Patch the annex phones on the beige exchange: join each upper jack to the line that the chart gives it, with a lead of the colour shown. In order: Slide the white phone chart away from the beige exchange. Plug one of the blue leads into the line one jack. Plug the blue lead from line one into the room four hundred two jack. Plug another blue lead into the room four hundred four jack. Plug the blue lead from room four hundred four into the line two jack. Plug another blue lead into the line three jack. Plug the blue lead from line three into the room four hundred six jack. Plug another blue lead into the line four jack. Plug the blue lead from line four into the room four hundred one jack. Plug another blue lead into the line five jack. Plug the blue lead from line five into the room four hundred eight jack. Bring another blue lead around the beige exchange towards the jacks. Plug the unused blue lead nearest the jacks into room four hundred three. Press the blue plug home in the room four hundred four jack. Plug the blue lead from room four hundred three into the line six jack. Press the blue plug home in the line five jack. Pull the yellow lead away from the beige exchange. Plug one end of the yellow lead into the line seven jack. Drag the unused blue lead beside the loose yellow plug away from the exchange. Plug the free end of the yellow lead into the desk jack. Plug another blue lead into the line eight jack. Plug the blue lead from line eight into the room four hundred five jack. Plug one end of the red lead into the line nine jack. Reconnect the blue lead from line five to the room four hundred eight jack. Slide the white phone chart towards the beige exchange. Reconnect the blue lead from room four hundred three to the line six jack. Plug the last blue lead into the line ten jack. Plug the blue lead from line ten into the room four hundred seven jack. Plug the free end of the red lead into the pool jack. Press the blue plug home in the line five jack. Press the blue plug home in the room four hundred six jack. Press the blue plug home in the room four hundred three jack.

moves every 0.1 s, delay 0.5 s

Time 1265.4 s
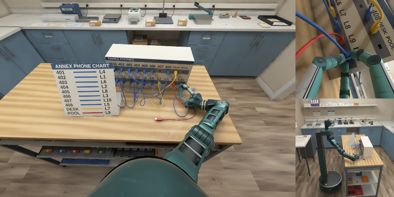C551 R554632380445490583566433535011t500495651i518510655m486508653e552616292 E500550

hold
hold
R500501506501500501500
R501501506501500502500
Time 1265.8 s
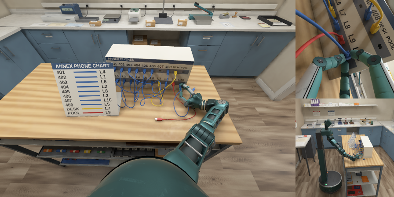C551 R554632381445489583566433535011t500494651i518510655m486508653e552615293 E500550

Re502496503
R501502505501501502500
hold
R501502506501500502500
hold
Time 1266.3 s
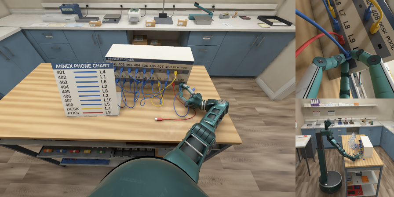C551 R555632381445489583566434535011t500494651i518510655m486508653e553614294 E500550

hold
R500502505
hold
hold
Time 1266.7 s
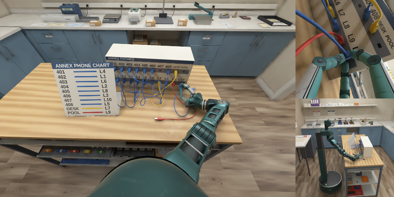C551 R555632381445489583567434535011t500494651i518510655m486508653e553613294 E500550

hold
R500503506
R500503506502501502500
hold
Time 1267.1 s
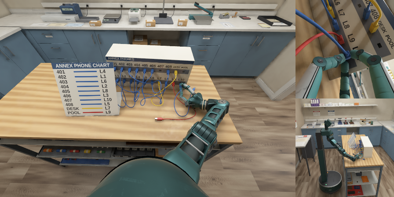C551 R555632381445489583567435536011t500494651i518510655m486508653e554612295 E500550

hold
R499503504
R497502501501500501500
hold
hold
